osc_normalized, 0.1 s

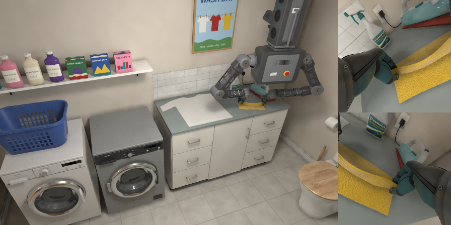R 242 -126 918, 10 -2 -99, 98 -17 10, 4, tips 15 33 126, 22 51 126, 4 51 126, -12 47 122. L 276 83 919, 9 -2 -100, -98 17 -9, 5, tips 16 -39 122, 21 -58 125, 4 -59 124, -12 -57 122. Base. Camera -1652 989 2166, 82 -7 -56, -9 -100 -1

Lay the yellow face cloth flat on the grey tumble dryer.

[0.000, 0.001, 0.051, 0.000, 0.000, 0.000, 1.00, 0.000, 0.020, -0.007, -0.002, -0.010, -0.004, 0.000, 0.000, 0.000, 0.000, 0.000, 0.000, 0.000, 0.000, 0.053, 0.000, 0.000, 0.000, 1.00, 0.000, 0.000, 0.000, 0.000, 0.000, 0.000, 0.000, 0.000, 0.000, 0.000, 0.000, 0.000, 0.000, 0.000, 0.000]
